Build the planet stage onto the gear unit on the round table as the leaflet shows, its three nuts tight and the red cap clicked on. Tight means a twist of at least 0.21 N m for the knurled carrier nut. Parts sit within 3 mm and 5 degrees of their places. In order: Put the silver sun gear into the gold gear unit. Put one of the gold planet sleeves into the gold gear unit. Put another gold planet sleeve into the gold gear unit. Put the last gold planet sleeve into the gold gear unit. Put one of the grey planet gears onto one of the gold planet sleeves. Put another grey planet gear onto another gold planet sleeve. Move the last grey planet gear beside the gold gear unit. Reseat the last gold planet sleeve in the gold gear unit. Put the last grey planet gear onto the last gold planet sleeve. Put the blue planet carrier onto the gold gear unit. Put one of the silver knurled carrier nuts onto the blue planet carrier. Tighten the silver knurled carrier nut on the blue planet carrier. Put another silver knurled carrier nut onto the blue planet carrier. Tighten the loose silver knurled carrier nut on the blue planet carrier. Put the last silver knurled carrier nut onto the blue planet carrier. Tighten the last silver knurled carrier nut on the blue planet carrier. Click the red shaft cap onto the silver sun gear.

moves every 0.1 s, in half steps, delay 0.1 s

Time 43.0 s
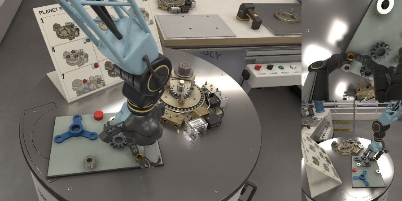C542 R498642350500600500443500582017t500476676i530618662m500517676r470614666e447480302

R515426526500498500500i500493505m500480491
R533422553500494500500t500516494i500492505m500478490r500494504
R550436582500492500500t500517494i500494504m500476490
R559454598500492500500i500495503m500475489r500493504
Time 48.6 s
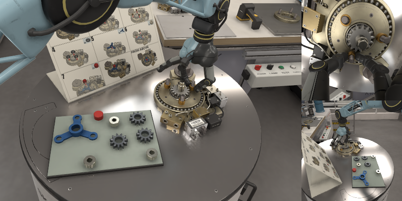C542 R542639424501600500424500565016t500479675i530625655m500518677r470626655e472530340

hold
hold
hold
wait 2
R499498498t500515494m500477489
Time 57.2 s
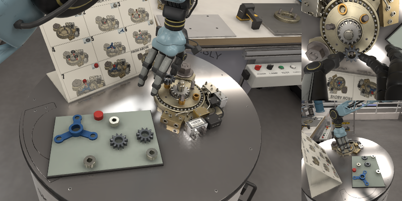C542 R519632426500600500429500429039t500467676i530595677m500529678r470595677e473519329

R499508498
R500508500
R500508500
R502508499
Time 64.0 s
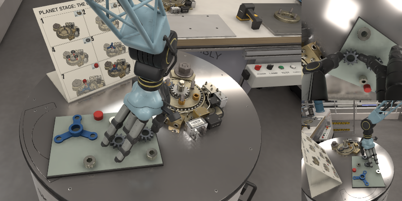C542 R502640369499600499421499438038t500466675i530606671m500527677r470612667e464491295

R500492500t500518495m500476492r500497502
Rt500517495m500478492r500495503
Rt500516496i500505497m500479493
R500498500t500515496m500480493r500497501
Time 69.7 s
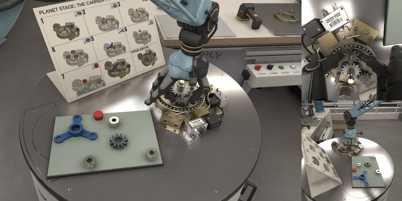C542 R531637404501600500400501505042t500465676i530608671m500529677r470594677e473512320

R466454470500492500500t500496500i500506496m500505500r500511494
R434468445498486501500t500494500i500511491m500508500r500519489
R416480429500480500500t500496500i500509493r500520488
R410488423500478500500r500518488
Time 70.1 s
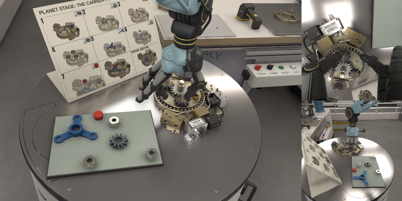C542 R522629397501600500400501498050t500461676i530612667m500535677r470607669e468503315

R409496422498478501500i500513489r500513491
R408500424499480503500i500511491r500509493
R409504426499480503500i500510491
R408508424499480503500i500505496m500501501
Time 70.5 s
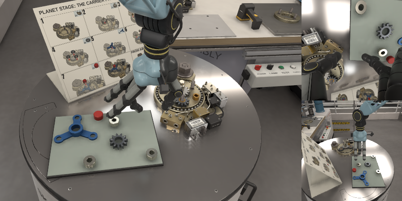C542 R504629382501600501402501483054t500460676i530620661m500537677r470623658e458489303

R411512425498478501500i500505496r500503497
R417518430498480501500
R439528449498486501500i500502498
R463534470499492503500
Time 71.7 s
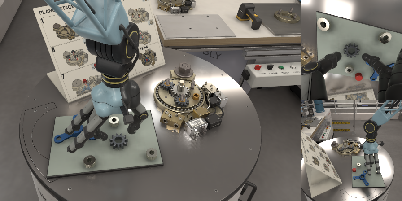C542 R483637364500600500406500466055t500460676i530623659m500538678r470622659e449480295

R503526501
R498520501e504508517
R497514499e500504514
R500508500e500502507
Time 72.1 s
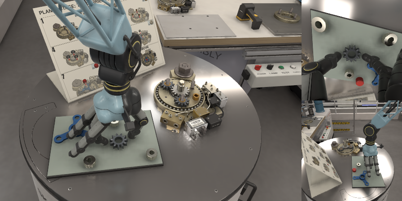C542 R483642364499600500406499466055t500460676i530623659m500538678r470622659e453483297

hold
hold
R500502500t500503500i500502498m500496500r500503497
R499500498t500505500m500495500
R499500498500500500500
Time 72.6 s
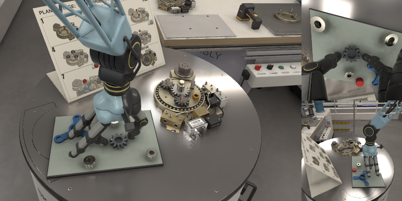C542 R483642364499600500406499466055t500460676i530623659m500538678r470622659e453483298

Rt500505500m500495500r500503497
Rt500505500m500495500
R500502500m500495500
Rt500504499m500493498r500503497
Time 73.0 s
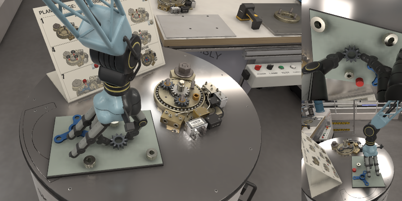C542 R483642364499600500406499466045t500465676i530622660m500533678r470621660e453483298

Rt500514496i500499500m500478493r500500499
Rt500524492i500495504m500465486r500496503
Rt500521494i500492506m500472490r500493505
R500500500t500521494i500494505m500472490r500494504
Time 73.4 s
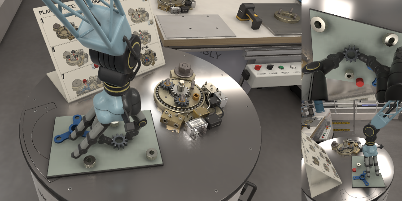C542 R483642364499600500406499466038t500467675i530616665m500528677r470615665e453483298

R500498500t500519494i500496503m500474491r500497502
R500494500t500518495i500499501m500476492r500500499
R499490498t500517495i500498501m500477492r500502499
R499484498t500516496m500478493
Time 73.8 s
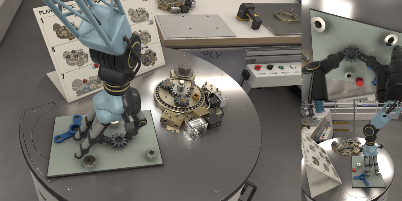C542 R483641364499600500406499466038t500467675i530610669m500528677r470605672e453483298

R499480498
R500484500t500515496m500479493
Rm500480493r500501499
Rt500514496i500504497m500481494
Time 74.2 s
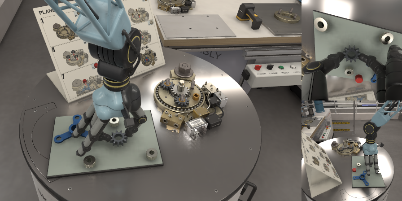C542 R483638364499600500406499466038t500467675i530604673m500529677r470608671e451481296

Rt500513496
R500498500m500482494
R500484500
R504468502500502500500m500482495
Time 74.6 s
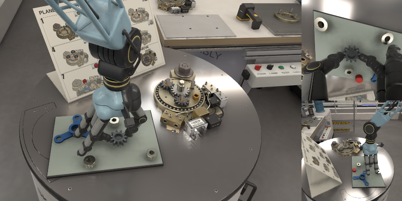C542 R483638364499600500406499466038t500467675i530602674m500529677r470604673e451481296

R514452514500508500500
R530446530500514500500
R553450554500524500500
R568456570500532500500
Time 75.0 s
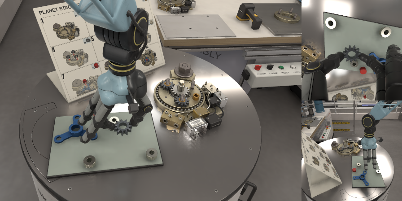C542 R487629369499600500404499473038t500468675i530602674m500529678r470603673e448479294

R580468579500536500500
R580476583500536500500
R582484582500538500500
R582486582501538497500
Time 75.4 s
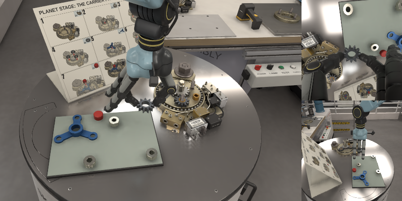C542 R503622385498600500400498498038t500468675i530602674m500529678r470603673e454485302

R583490584501538497500
R581494585501538497500
R581500585501538497500
R583502584501538497500
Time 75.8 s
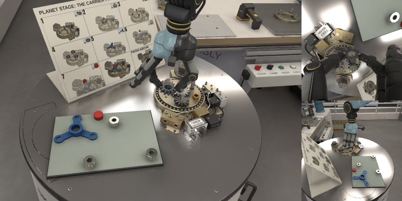C542 R520621402498600499403499525038t500468675i530602674m500529678r470603673e462497315

R581504585502538496500
R581510581502538496500
R571520573501532497500
R559528559501526497500t500512497m500482494
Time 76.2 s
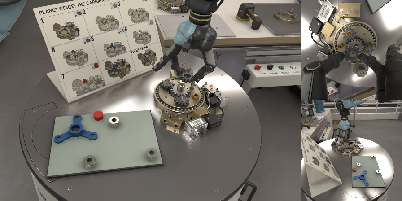C542 R537622419499600499414499550038t500468675i530602674m500529678r470603673e469515329

R537534538501516497500
R517534515
R503522501
R499508498502500499500
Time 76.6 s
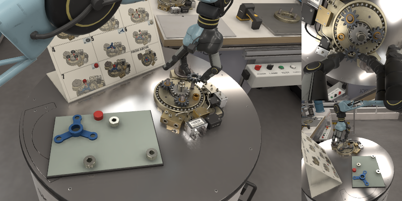C542 R543629425499600499419500558038t500468675i530602674m500529678r470603673e473530339

hold
R500500500502500499500
hold
R499498498
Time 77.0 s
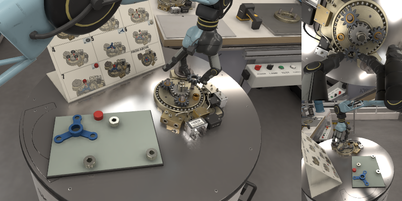C542 R543630426500600500419500558038t500468675i530602674m500529678r470603673e473530338

Rr500506496
hold
Rr500506496
Rr500506496
Rr500506496
Rr500506496
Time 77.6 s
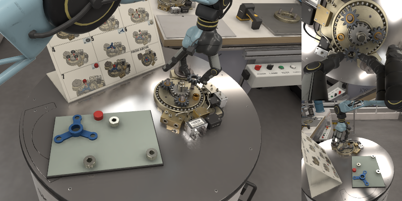C542 R543630425500600500419500558038t500468675i530602674m500529678r470606672e473529338

Rr500506496
Rr500506496
hold
hold
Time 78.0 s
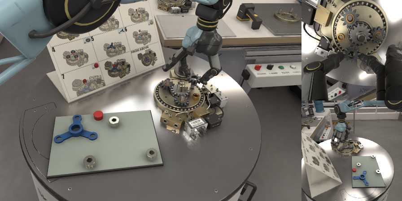C542 R543630425500600500419500558038t500468675i530602674m500529678r470613667e473529338

hold
R500500500
R500504500500498500500
R499508498
R501510497
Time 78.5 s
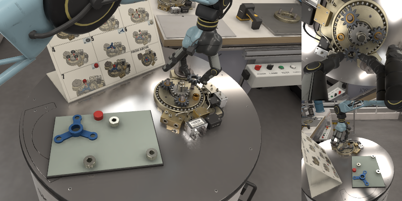C542 R543630426500600500419500558038t500468675i530602674m500529678r470615665e473529338

R501510497
R500512500
R500512500
R500512500
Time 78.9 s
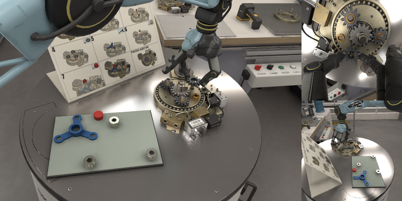C542 R543633425500600500418500558038t500468675i530602674m500529678r470615665e473530338

R499510498
R499508498
R500506500
R500504500
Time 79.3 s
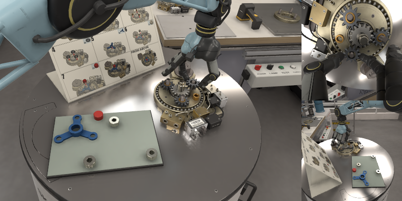C542 R543635425500600500418500558038t500468675i530602674m500529678r470615665e474531339

R500504500
R500504500
R500506500
R500508500
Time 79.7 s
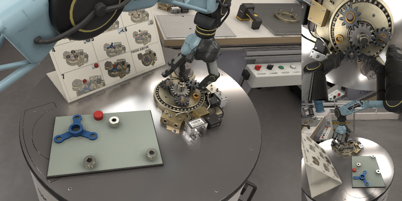C542 R543636425500600500418500558038t500468675i530602674m500529678r470615665e474532339

R499508498
R499508498
R502508499
R500508500
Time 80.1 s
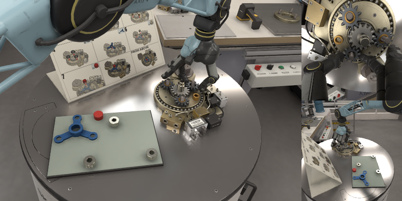C542 R543638425500600500418500558038t500468675i530602674m500529678r470615665e474532339

R500508500
R499506498
R500500500
hold
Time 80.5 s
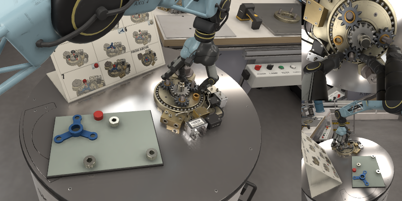C542 R543639425500600500418500558038t500468675i530602674m500529678r470615665e474533339

hold
hold
hold
hold
hold
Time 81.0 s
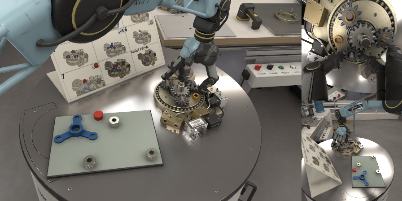C542 R543639425500600500418500558038t500468675i530602674m500529678r470615665e474533339

R500498500
hold
R500496500
R502492499
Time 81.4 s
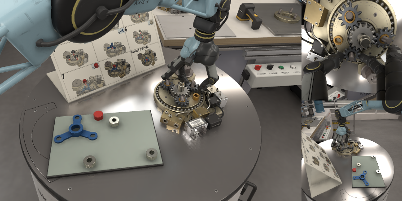C542 R543639425500600500418500558038t500467675i530602674m500529678r470615665e474533339

R502488499
R499486498
R499484498
R500480500
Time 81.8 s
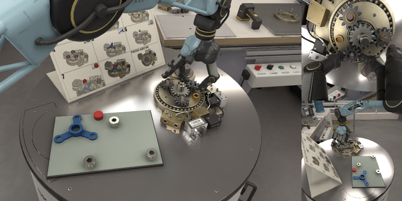C542 R543637425500600500418500558038t500467675i530602674m500529678r470615665e474532339

R500472500
R496462498
R488450489
R476444478
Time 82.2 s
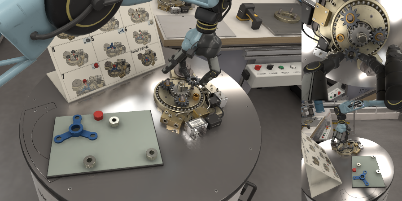C542 R543631425500600500418500558038t500467675i530602674m500529678r470615665e473530338

R453454459
R432470442
R420484431
R419492429
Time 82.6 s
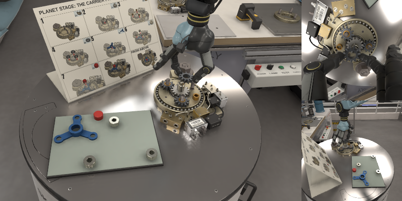C542 R532623416501600500418500558038t500467675i530602674m500529678r470615665e468514331

R419502429
R420508431
R418514432
R421522433
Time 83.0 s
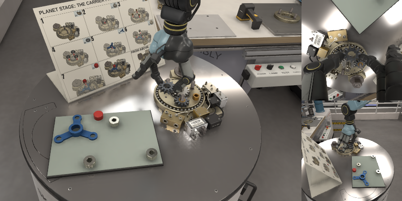C542 R516624402501600501418500558038t500467675i530602674m500529678r470615665e459497320

R426536436
R434548445
R453558462
R473562477
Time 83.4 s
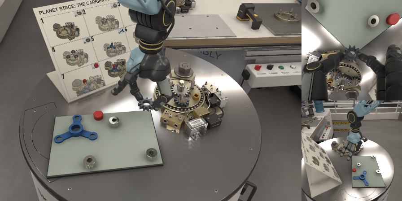C542 R501632390501600500418500558038t500467675i530602674m500529678r470615665e453489314

R491554489
R498538497
R500518500
hold
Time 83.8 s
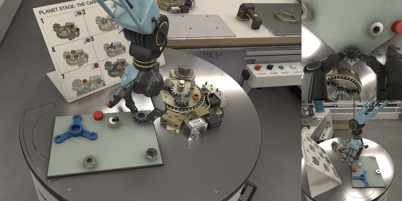C542 R499642388500600500418500558038t500467675i530602674m500529678r470615665e455492316

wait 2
R499500498t500506499i500503498m500491498r500504497
Rt500501500i500501500m500499500r500501500
Rt500499500m500501500r500499501
hold
Rt500499500m500500499
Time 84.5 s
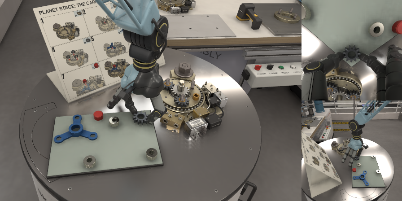C542 R499642388500600500418500558041t500466676i530601674m500531678r470616665e455492316

Rt500499500m500501500r500500499
Rt500496500i500504498m500504500r500502499
Rt500495500m500505500
Rt500497500i500505497m500504500r500503498
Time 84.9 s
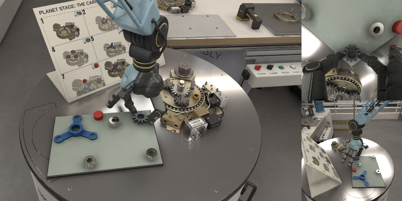C542 R499642388500600500418500558046t500464676i530605672m500533678r470615665e455492316

Ri500511492r500505496
R500498500i500510493r500506495
R500492500i500514489r500506495
R500484500
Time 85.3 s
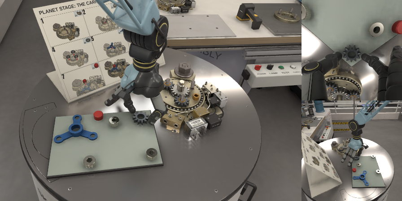C542 R499642388500600500418500558051t500462676i530611668m500536678r470621660e455492316

R500474500i500507494r500502498
R500476500i500505496
R500486500i500505496r500501499
Rr500503497
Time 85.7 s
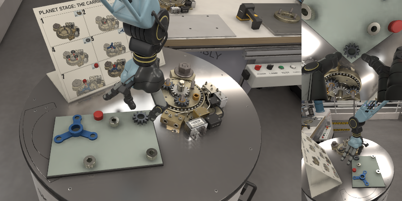C542 R499637388500600500418500558051t500462676i530617663m500536678r470622660e454490315

Ri500505495
Ri500504496
R502486499500502500500t500503500m500497500r500502498
R506464501500504500500t500507500m500493500
R522446512500518500500t500510500m500490500r500503497
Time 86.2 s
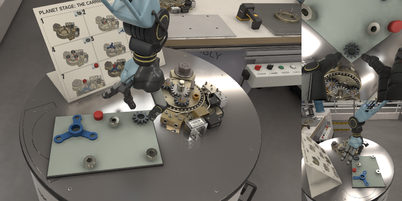C542 R499637388500600500419500558050t500462676i530620661m500536678r470622660e453490314

R549442527500542500500t500501500m500499500
R573450537500562500500t500508498i500503497m500489497r500502498
R584466542500570500500t500501500i500505496m500499500r500503497
R587478543500570500500t500504500m500497500e517540551
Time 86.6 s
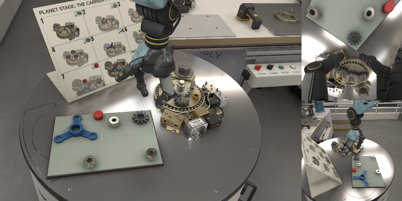C542 R508626393500600500436500577036t500469676i530620661m500528677r470621660e452490315

R586488546501570502500t500503500i500504496m500496500
R586496546500572500500t500514496i500499500m500479493r500501499
R587502543502572499500t500501501i500503497m500500501r500505496
R585510544502570499500t500506499i500504497m500494499r500503497
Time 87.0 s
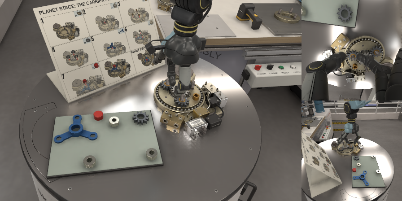C542 R526623402499600499482500598021t500475675i530620661m500519676r470620661e457499326

R584518542502568499500t500495502i500509492m500510504r500505496
R567532535501556497500i500505496r500505496
R541546521501534497500t500496501
R517542508502514499500r500503497
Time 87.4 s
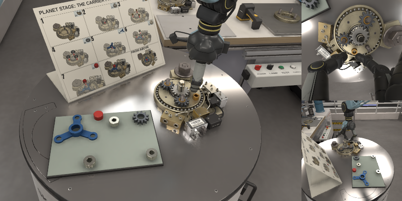C542 R542626411499600499529501596022t500476675i530625657m500521677r470622660e464514336

R506522501502504499500i500501499
hold
hold
hold
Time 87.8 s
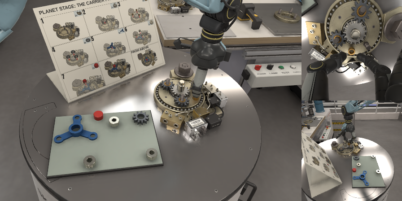C542 R544632412500600500535500594026t500474676i530623658m500524678r470625657e466519338

hold
R500512500
R500522500
R500528500
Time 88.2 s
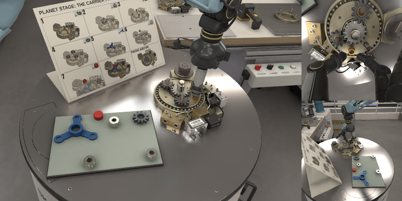C542 R544632412500600500535500594026t500474676i530623658m500524678r470625657e466519338

R500524500
R499520498
R500516500
R500512500
